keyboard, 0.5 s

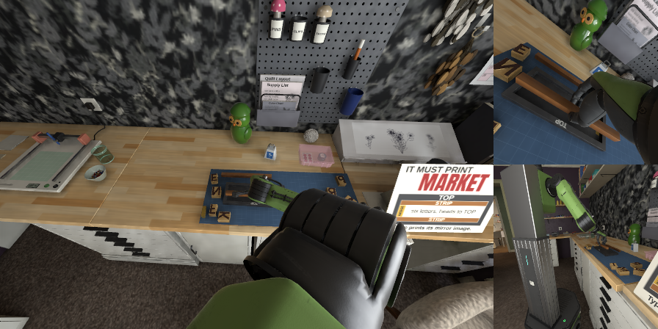R 35 681 407, 0 100 0, 7 0 100, 14, tips 15 32 124, 23 61 125, 6 61 124, -10 42 56. Base. Head -48 50. Camera 1502, 0 77 64, 100 0 0

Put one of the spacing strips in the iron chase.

> f25 x13
